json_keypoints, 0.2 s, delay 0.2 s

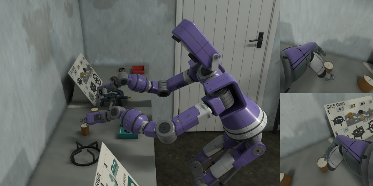R 749 -203 113, 46 49 -74, 72 -69 0, 0, tips 21 44 80, 18 47 124, 6 44 75, -10 40 66. L 764 21 105, 39 -65 -65, -91 -39 -15, 51, tips 15 -2 124, 15 -92 125, 6 -44 74, -10 -40 66. Base. Camera 471 1374 946, 0 -89 -45, -100 1 -3
{"right": {"points": [693.3, -261.4, 201.2, 741.6, -195.8, 112.6, 756.1, -209.6, 112.5], "thumb": [21.0, 43.9, 80.3], "index": [17.7, 47.1, 124.3], "middle": [5.8, 43.7, 74.5], "ring": [-10.4, 40.0, 66.4]}, "left": {"points": [717.1, 98.5, 183.8, 731.2, 6.8, 99.7, 796.1, 34.4, 110.8], "thumb": [15.1, -1.6, 124.3], "index": [14.9, -92.4, 125.5], "middle": [6.3, -43.7, 74.0], "ring": [-9.9, -40.2, 66.1]}, "base": [0.0, 0.0, 0.000]}

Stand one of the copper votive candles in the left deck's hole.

{"right": {"points": [692.6, -261.2, 200.3, 741.0, -195.8, 111.5, 755.4, -209.6, 111.5], "thumb": [21.2, 44.6, 79.8], "index": [17.5, 48.1, 125.0], "ring": [-10.4, 40.0, 66.3]}, "left": {"points": [732.6, 98.6, 179.0, 761.9, 4.8, 101.4, 818.5, 48.5, 102.8], "thumb": [15.1, -1.5, 124.3], "index": [15.0, -91.9, 125.2], "middle": [6.4, -43.8, 74.0], "ring": [-9.9, -40.5, 65.6]}, "base": [0.0, 0.1, 0.000]}
